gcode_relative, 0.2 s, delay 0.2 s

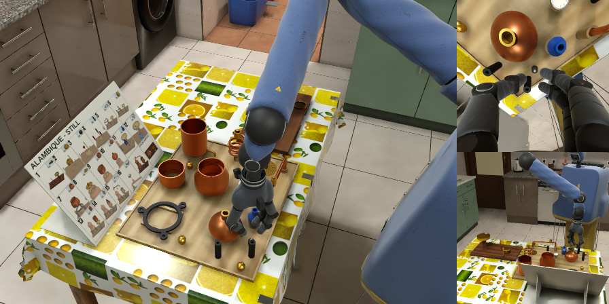R 459 214 88, 0 0 -100, -34 -94 0, 24, tips 0 -24 177, 15 22 178, -15 22 178. Base. Camera -27 792 1046, 52 -53 -67, -71 -71 0

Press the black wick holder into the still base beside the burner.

G91 G1 X-0.1 Y-0.2 Z-11.6 A0.0 B0.0 C0.0 S24.1
